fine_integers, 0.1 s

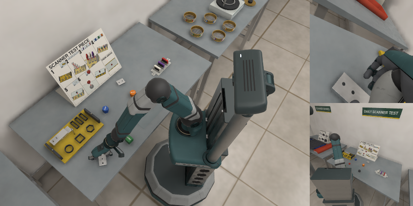R 507 180 22, 0 0 -100, 94 34 0, 31, tips 16 15 107, 16 79 108, 6 44 74. Base. Camera 242 607 1301, 0 -53 -85, -100 -8 5
50653,18035,2242,17982,25760,5,3081,1619,1538,10731,1578,7872,10768,620,4366,7416,0,0,0

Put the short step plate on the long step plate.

50569,17967,1729,17977,25760,0,3077,1686,1454,10730,1582,7921,10773,621,4367,7428,14,0,-1
